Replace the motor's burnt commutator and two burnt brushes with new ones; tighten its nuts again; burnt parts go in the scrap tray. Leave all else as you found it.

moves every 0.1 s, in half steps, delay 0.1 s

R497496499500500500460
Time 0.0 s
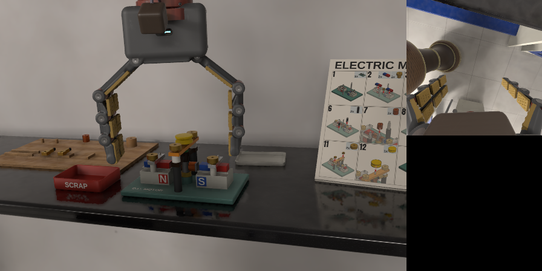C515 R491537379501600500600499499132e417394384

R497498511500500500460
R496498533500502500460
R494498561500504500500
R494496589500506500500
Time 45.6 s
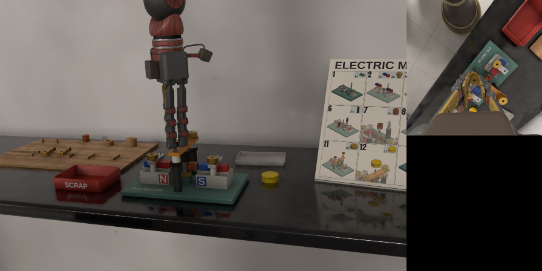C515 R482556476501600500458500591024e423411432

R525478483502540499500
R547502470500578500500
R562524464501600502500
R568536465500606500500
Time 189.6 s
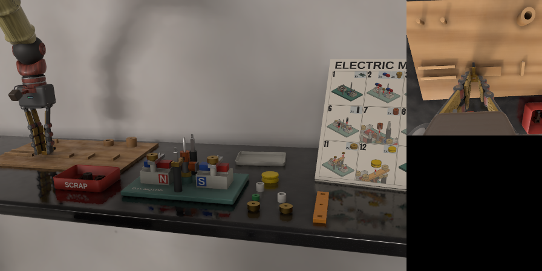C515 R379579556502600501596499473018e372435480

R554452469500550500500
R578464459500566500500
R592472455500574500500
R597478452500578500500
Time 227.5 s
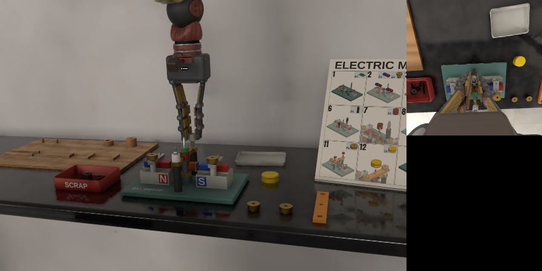C515 R490560502501600500596499471016e429425447

R496506498
R496506498
R498508497
R499506498
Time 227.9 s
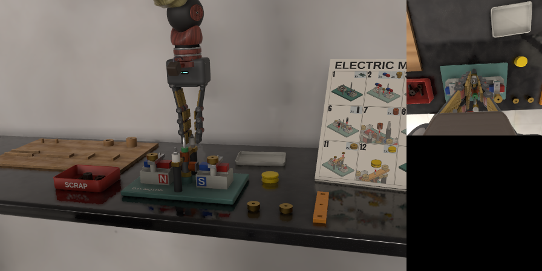C515 R490562503501600500596500471016e429426447

R498506497
hold
hold
hold
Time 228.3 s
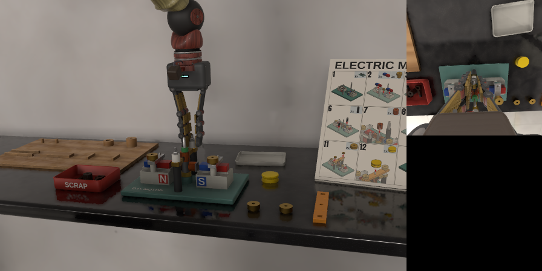C515 R490564502501600500596499471016e430427447

R497496499500500500519
hold
hold
hold
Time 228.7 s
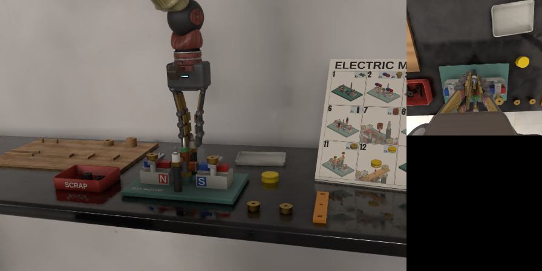C515 R490564503501600500596500471016e430427448

hold
R498496497
hold
hold
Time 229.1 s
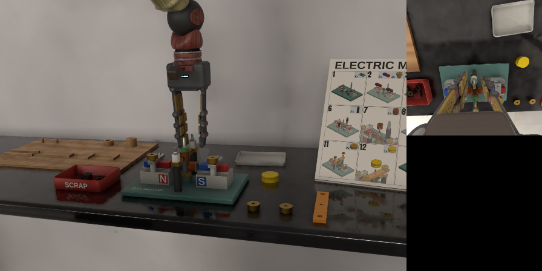C515 R490564502501600500596500471035e430427448

R499488498
R499472498
R497456499
R496446498
R513448486
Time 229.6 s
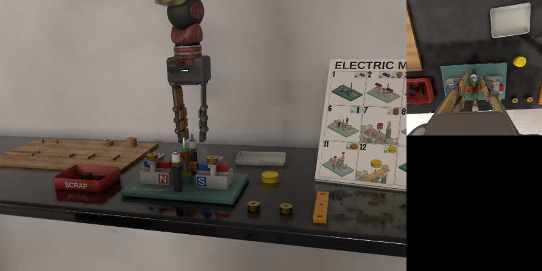C515 R490560503501600500596499471035e429425446

R541460467
R566478447
R583492435
R589502430
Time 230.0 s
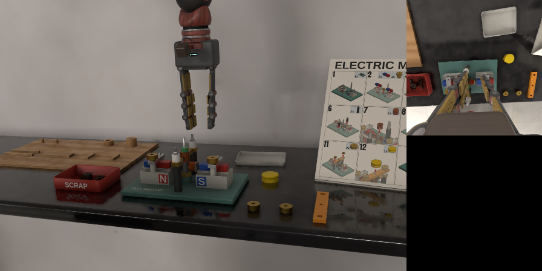C515 R498552497501600500596499471035e431422442

R589506430
R587512431
R583522433
R580532435
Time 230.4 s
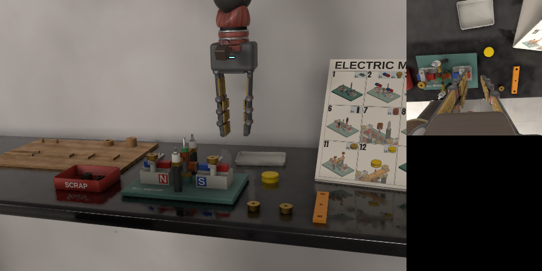C515 R517554482500600500596500471035e442428435

R578538438
R576542439
R574544440
R574542440
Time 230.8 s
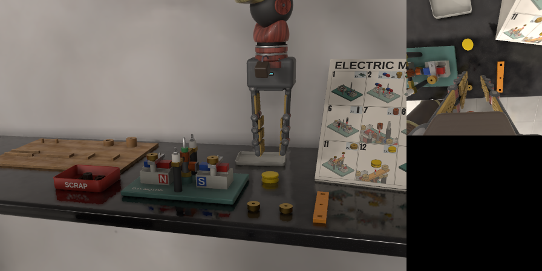C515 R535562469500600500596500471035e453440430

R572542441
R565544448
R550544459
R529540474
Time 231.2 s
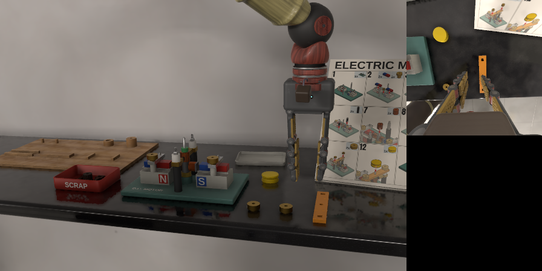C515 R551572458500600500596500471035e462455424

R514528487
R500516496
R497502499
R496498498
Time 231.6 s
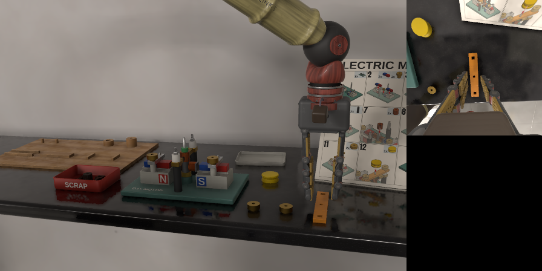C515 R555580454500600500596500471035e465463423

hold
hold
hold
R497508499
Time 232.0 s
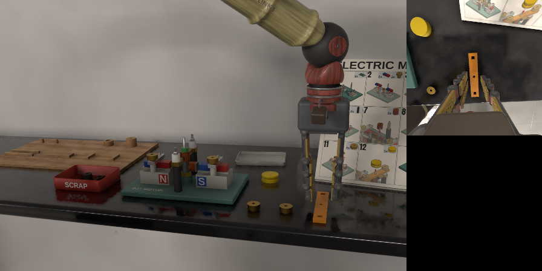C515 R555580454501600500596499471035e465463423

R496518498
R496522498
R499514498
R496506498
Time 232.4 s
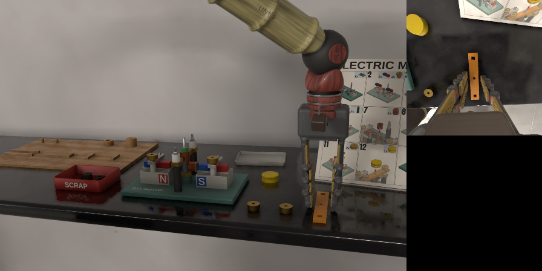C515 R555584454500600500596500471035e466466423

hold
hold
hold
hold
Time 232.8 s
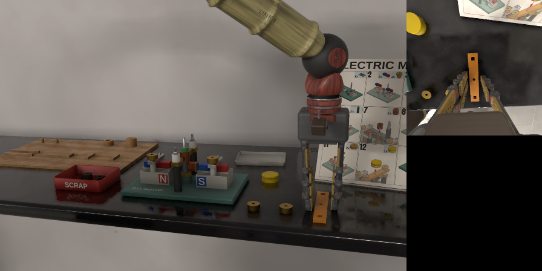C515 R555585454501600500596499471035e466467423

R497498499500500500484
hold
hold
R498494497
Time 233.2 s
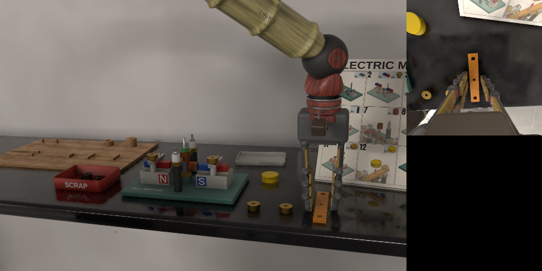C515 R555585454500600500596500471035e466467423

hold
hold
hold
R497494499502500499494
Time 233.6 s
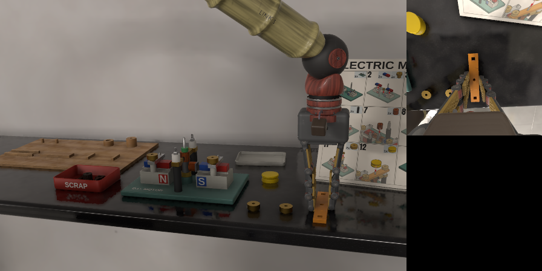C515 R555585454501600500596499471023e466467423

R497488499
R496480498
R483468503
R464454514
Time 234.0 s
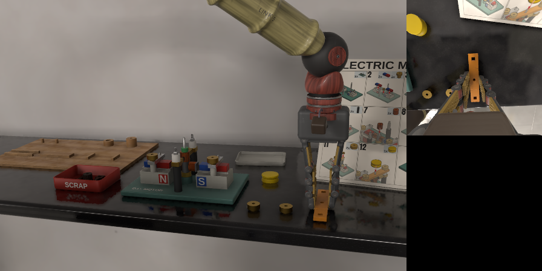C515 R555583454501600501596499471023e466465423

R442446527
R425448534
R414454539
R411456543
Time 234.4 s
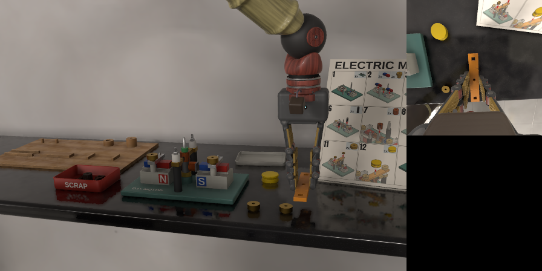C515 R545574460502600501596498471023e459450425

R411458543
R413458542499500503500
R410456541
R411456543
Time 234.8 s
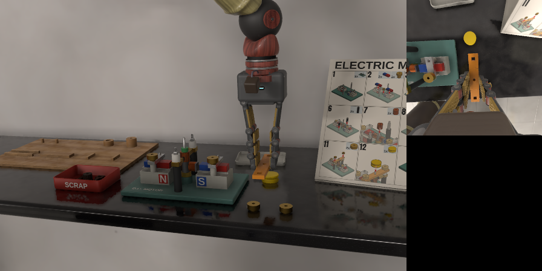C515 R526566469502600500596498471023e449435430

R409456542
R411456543
R411458543
R413460542
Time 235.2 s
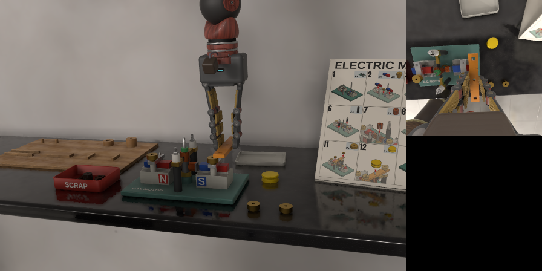C515 R507558478502600500596498471023e437423433

R421462539
R431470533
R447484524
R463496517
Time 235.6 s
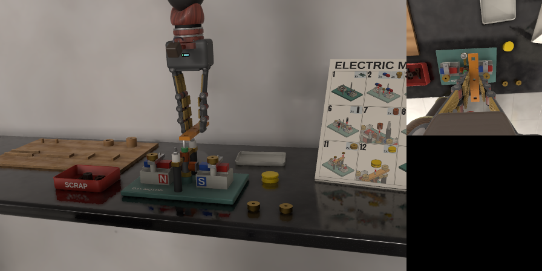C515 R491551487502600500596499471023e426415436

R480502509
R491506501
R496506498
R498504497
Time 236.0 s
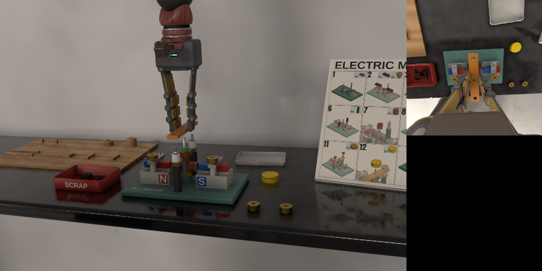C515 R486552489501600500596499471023e424414438

hold
R496498498
hold
hold
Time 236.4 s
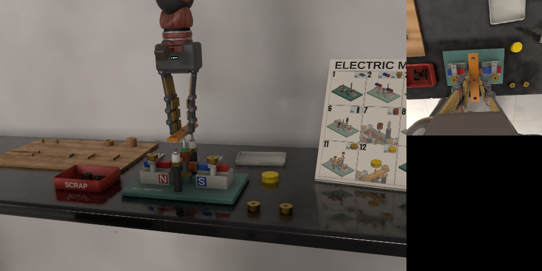C515 R486553489501600500596500471023e424415438

R499496498
hold
hold
R499496498
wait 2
R498496497
R498500497
R498504497
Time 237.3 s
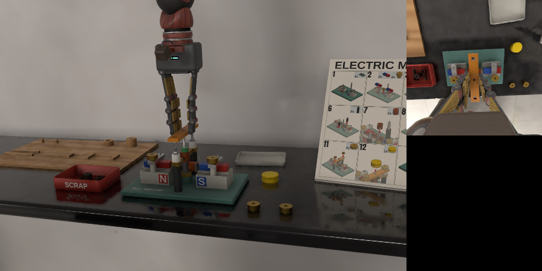C515 R486553489501600500596500471023e424415438

R499506498
R499506498
R498508497
R496508498
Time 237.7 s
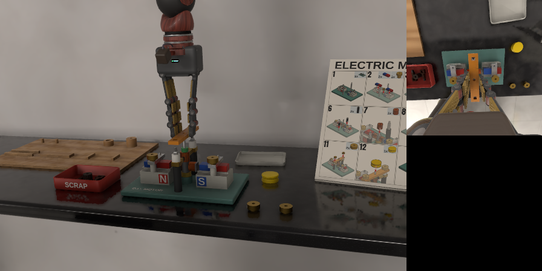C515 R486555489501600500596500471023e425416438

R496508498
R499506498
R499506498
R499506498
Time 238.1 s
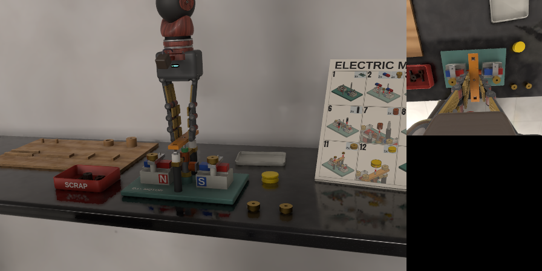C515 R486557489501600500596500471023e426417439

R496508498
R496506498
R498506497
R498506497
